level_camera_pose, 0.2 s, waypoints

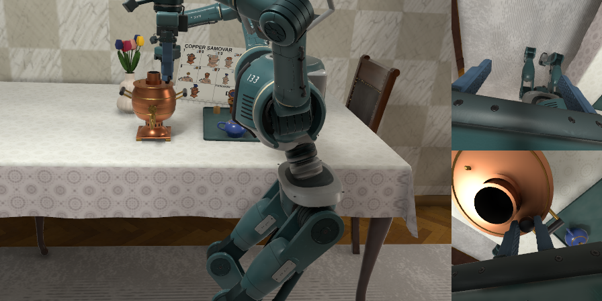R -207 441 1865, -1 100 -1, 49 1 87, 24. L -124 235 1122, 0 100 0, -10 0 100, 110. Base. Camera 1466, 2 37 93, 100 -5 0
R448610716499600499549501587024 L469559531500600500490500600110 B500500500

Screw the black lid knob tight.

R448610716499600499550501587039
